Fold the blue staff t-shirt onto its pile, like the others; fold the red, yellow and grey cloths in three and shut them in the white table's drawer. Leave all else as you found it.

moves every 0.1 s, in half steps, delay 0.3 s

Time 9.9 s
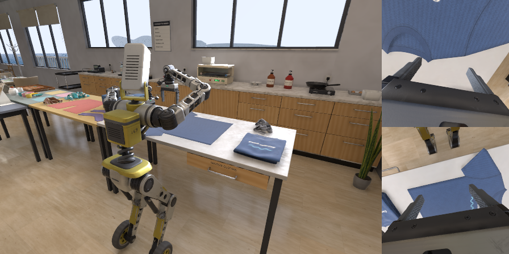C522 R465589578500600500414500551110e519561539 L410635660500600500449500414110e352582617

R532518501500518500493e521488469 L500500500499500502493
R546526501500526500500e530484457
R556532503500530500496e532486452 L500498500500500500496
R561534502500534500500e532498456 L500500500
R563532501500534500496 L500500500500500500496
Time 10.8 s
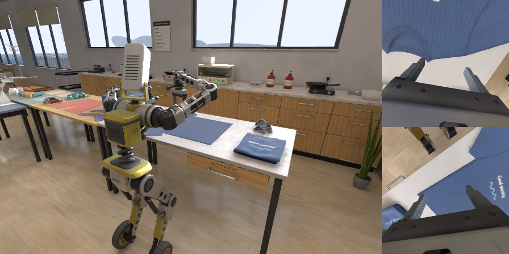C522 R483599579500600500437500578095e528560527 L410635660500600500449500414095e352582617

R561534502501534498500
R561534502501534498496 L500500500500500500496
R561534502500534500500
R563534503500534500496 L500500500500500500496
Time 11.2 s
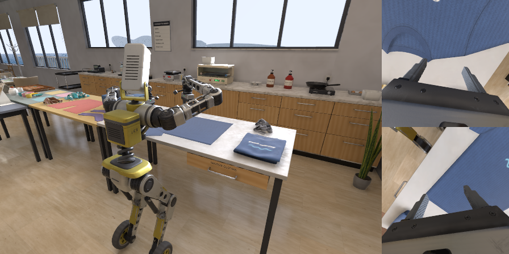C522 R496607579500600500460500592086e534565520 L410635660500600500449500414086e352582617

R563536503500534500500
R561534502500534500496 L500500500500500500496
R561534502500534500500
R561534502501534498495e509512482 L500500500500500500495
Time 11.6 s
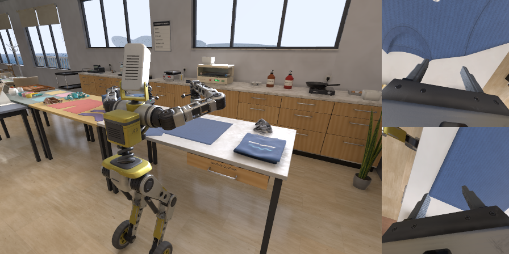C522 R510615579500600500486500599078e538570515 L410635660500600500449500414078e352582617

R561536500501534498500e507512486
R561534502500532500496e506514489 L500500500500500500496
R561534502500534500500e505514491
R561534502501534498497e504512495 L500500500500500500497
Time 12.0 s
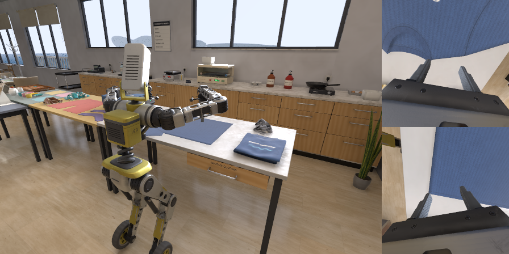C522 R524623580500600500512500599069e541574510 L410635660500600500449500414069e352582617

R556532503501530498500
R548526502500526500500
R538522501500522500500
R527516501501516498500
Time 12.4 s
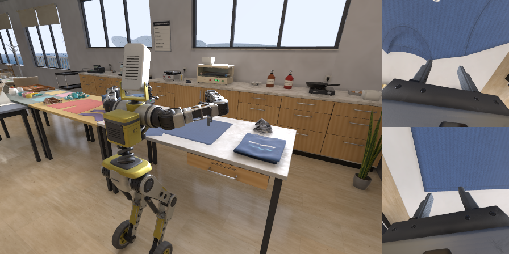C522 R538630580500600500537500593062e542577508 L410635660500600500449500414062e352582617

R515506501
R504502499500502500503 L500500500500500500503
R500500500
R498500499500500500495 L500500500500500500495
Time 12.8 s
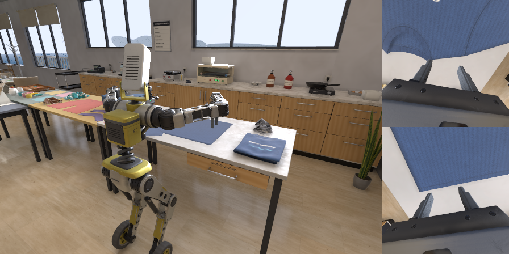C522 R545635580500600500550500586062e542579508 L410635660500600500449500414062e352582617

hold
hold
hold
R500512500 L501512498
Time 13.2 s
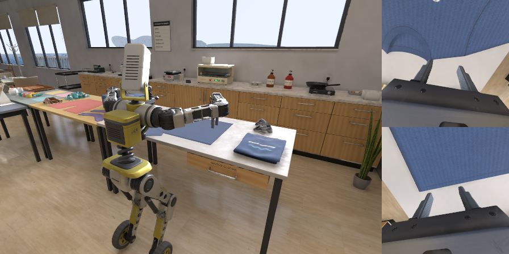C522 R545635580500600500551500586060e542579508 L410635660500600500449500414060e352582617

R500526500 L501528498
R500540500 L501542498
R500548500 L501548498
R498554499 L501552498
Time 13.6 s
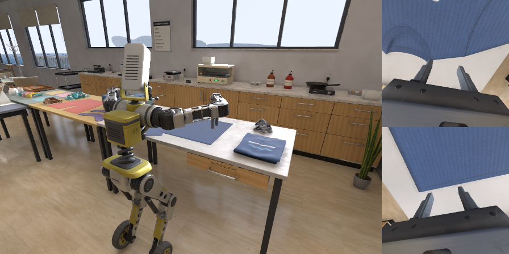C522 R545637580500600500551500586060e542580508 L410637659500600500449500414060e352582617

R499554497 L501552496
R501548498 L503548497
R500542500 L503542499
R499532502 L501534498
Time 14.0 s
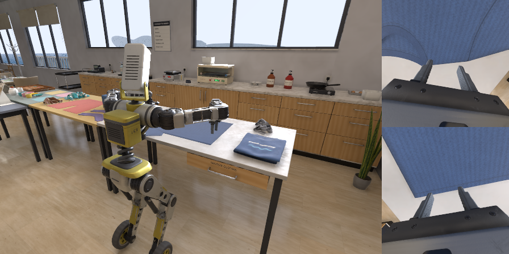C522 R545647580500600500551500586060e543584509 L410647659500600500449500414060e352586617

R500524500 L501524498
hold
L500502500
R500500500
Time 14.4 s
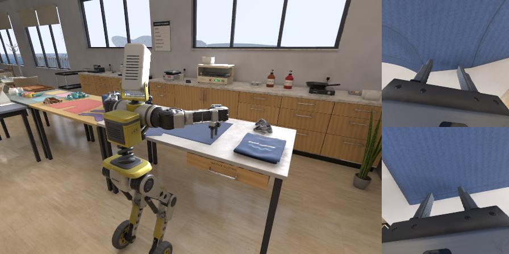C522 R545656580500600500551500586060e543588509 L411656658500600500449500414060e352590618

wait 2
R500502500 L500502500
R500504500 L500506500
R500504500
hold
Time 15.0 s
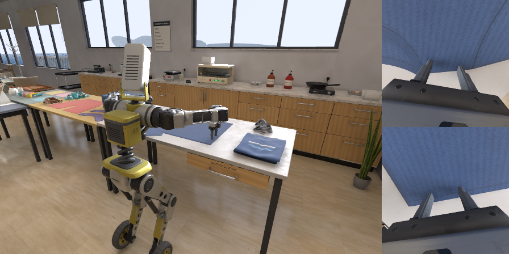C522 R545657580500600500551500586060e543589509 L411657658500600500449500414060e352590618

hold
R500502500 L500502500
R500506500 L500506500
hold
hold
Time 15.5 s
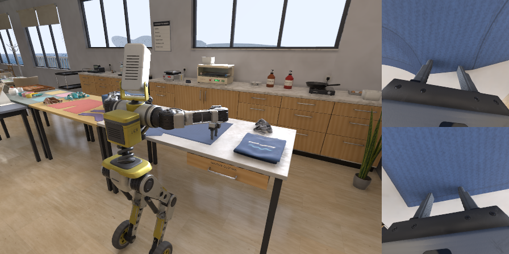C522 R545658580500600500551500586060e543589509 L411658658500600500449500414060e352591618

hold
R500502500 L500502500
R500506500 L500506500
hold
hold
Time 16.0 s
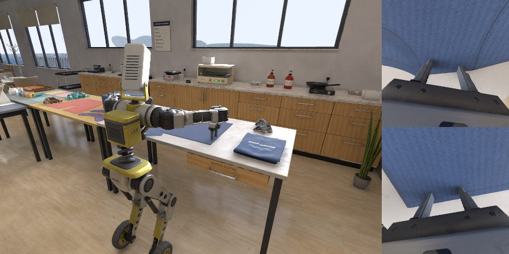C522 R545658580500600500551500586060e542589509 L411658658500600500449500414060e352591618

hold
R500504500 L500504500
R500506500 L500506500
R500506500
hold
L500506500499500502500
hold
R500506500500500500491 L500506500500500500492
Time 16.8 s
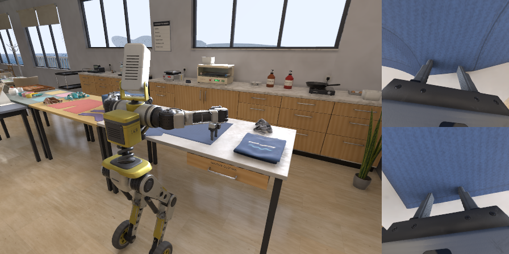C522 R545659580500600500551500586060e542589510 L411659658500600500449500414060e352591618

hold
hold
hold
R500506500500500500494 L500506500499500502493
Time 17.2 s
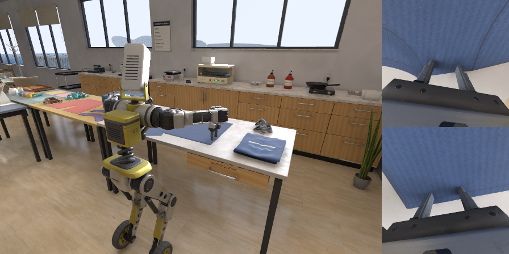C522 R545659580500600500551500586051e542590510 L411659658500600500449501414052e353591618

hold
hold
R500506500499500502493 L500506500500500500494
hold
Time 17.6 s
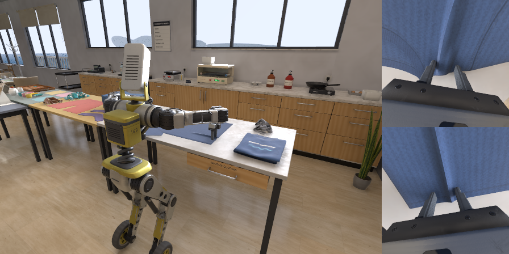C522 R545659580500600500551500586045e542590510 L411659658500600500449500414045e353591618

R500506500500500500500
R500506500500500500493 L498506499497500501493
hold
hold
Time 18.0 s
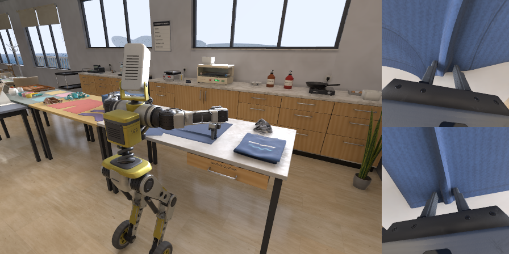C522 R545659580500600500551500586039e542590510 L411659658500600501449501414039e353591618

R501506498500500500494 L498506499500500500493
hold
hold
R501506498498500499492 L498506499499500502493
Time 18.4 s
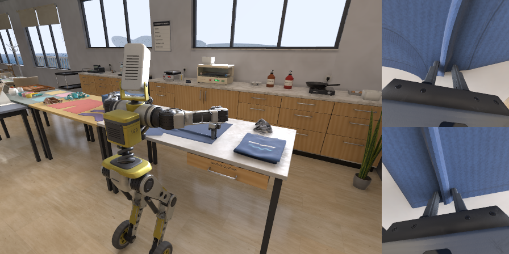C522 R545659580500600500550500586026e542590509 L411659658500600500449500414025e353591618

hold
hold
R500506500500500500494 L500506500499500502493
hold
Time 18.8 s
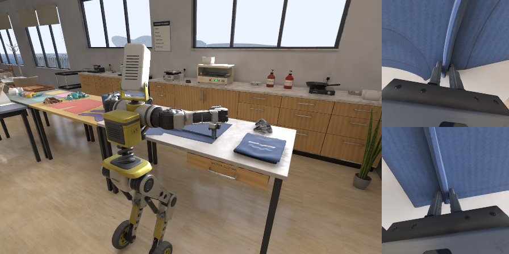C522 R545659580500600500550500586018e543590509 L411659658500600500449500414018e353591618

hold
R501506498500500500495 L498506499500500500496
hold
hold
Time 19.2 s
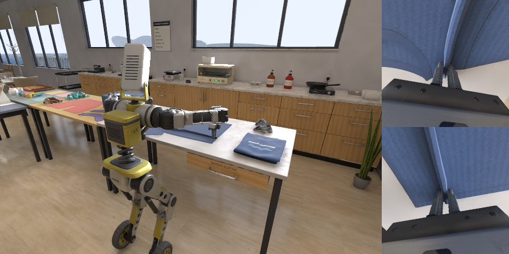C522 R545659580500600501550499586013e543590509 L411659658500600500449500414012e353591618

R500506500497500501500 L498506499497500501495
hold
hold
R501506498
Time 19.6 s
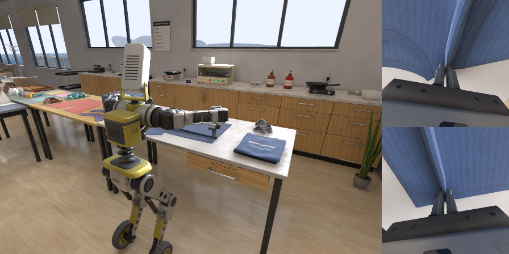C522 R545659580500600501550499586007e543590509 L411659658500600501449501414004e353591618

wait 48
R501498498 L498498499
R501490498 L498490499
R500478500500500500495 L499478502
R500468500 L499468502
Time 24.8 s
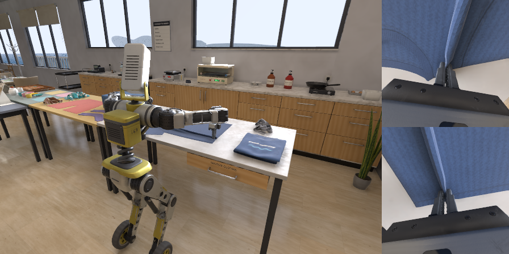C522 R545659580500600500550500586007e542590509 L411659658500600500449500414004e353591618

R503466499e501492498 L498464499e496480499
R503466499e500482500 L500466500
R500466500e499476496 L500468500
R500466500 L499468502
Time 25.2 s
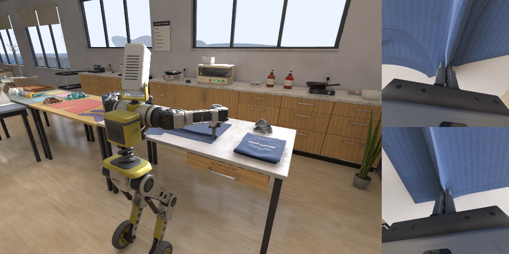C522 R545655580500600500550500586003e543588509 L411655658500600500449499414004e352590618

R503470499 L497468501
R502474501 L498472499
R500480500 L500480500
R500486500 L499486502
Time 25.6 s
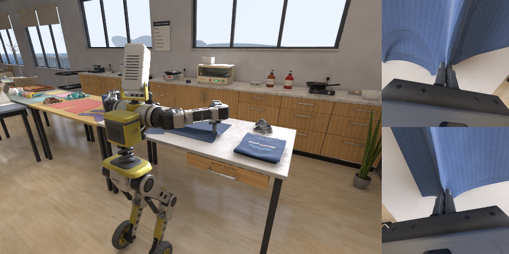C522 R545647580500600500550500586003e543584508 L411647659500600500449500414004e352586618

R500492500 L500492500
L500498500
hold
hold
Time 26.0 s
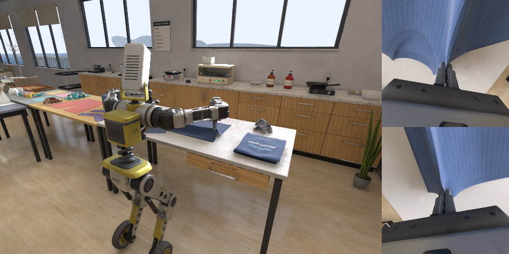C522 R545642580500600500550500586003e543582508 L410642659500600500449500414004e352585617

hold
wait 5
R502484501503500497500 L500484500505500498500
R502466501508500494500 L502464501510500495500
R503448499513500492500 L502446501513500492500
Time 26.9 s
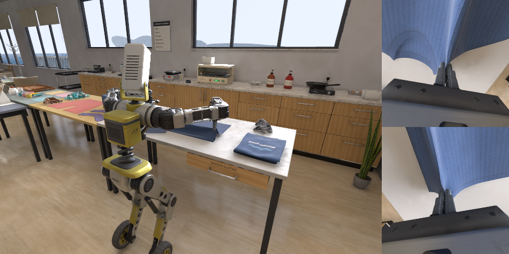C522 R545642580500600500550500586003e543582508 L411642659500600500449500414004e352584617

R503438499516500491500 L502438501516500491500
R501432498516500491500 L500432500516500491500
R501432498516500491500 L501432498516500491500
R501432496518500491500 L501434496516500491500
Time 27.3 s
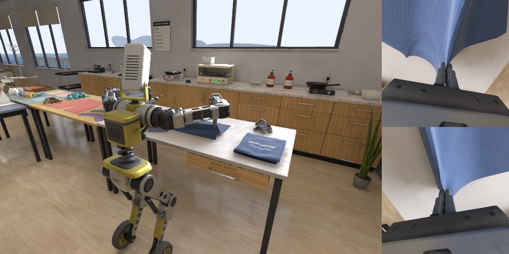C522 R546633580505600508550491586003e543580504 L411633659504600508450509414004e349582616

R500434494519500490500 L499434496518500491500
R498434493517500489500 L498434493519500490500
R498434493516500491500e497480473 L498434493517500489500e477482486
R498434493516500491500 L498434493516500491500e480480484
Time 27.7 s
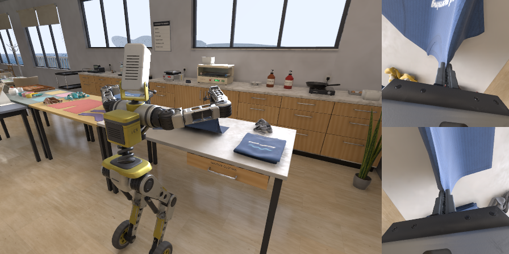C522 R546618579512597521549476584003e544576498 L411618658511597520451523416004e343579613

R498436493519500490500 L496436492516500491500
R498436493519500490500 L496436492518500491500
R497436490516500491500 L496436492518500491500
R496436488516500491500 L498436489517500489500
